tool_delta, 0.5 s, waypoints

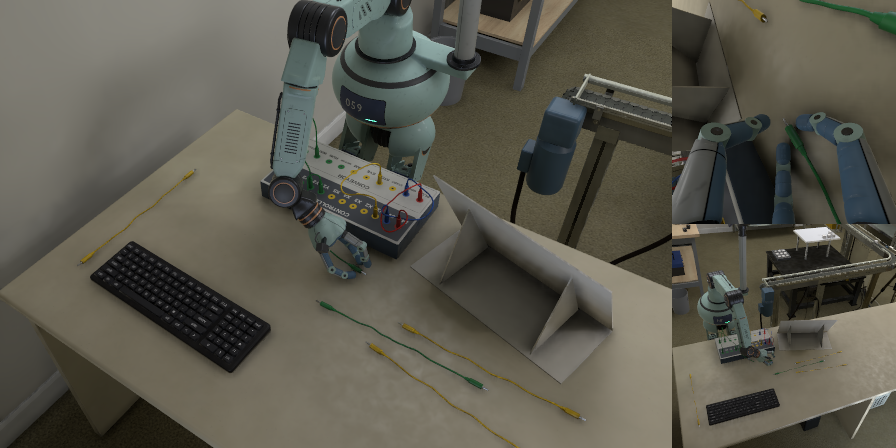R 47 1126 967, 65 69 -32, -62 73 31, 35, tips 0 -27 147, 22 12 146, -22 12 146. Base. Camera 1147, 0 71 70, 100 0 0

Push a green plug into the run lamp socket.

R500490475500500500508t500500500i504506502m497503501 B500500500
